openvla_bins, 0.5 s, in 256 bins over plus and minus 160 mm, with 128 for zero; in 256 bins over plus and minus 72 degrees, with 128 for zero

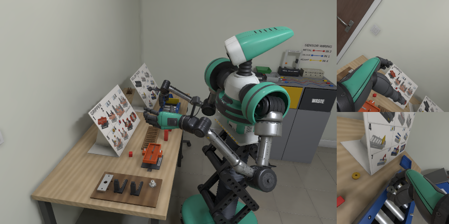R -49 -46 1719, -2 89 46, -11 -46 88, 17, tips 16 32 124, 23 64 125, 6 63 124, -10 43 56, -22 41 51. L -40 -13 1007, -36 -35 86, 93 -12 34, 96, tips 15 12 123, 21 -106 124, 4 -106 125, -13 -107 122, -28 -104 102. Base. Camera 1686, 3 -88 -47

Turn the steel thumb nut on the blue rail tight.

128 128 129 130 66 96 63 125 115 131 129 136 129 128 135 130 128 128 128 128 128 128 128 128 128 128 128 128 255 128 128 128 128 128 128 128 128 128 128 128 128 128 128 128 128 128 128
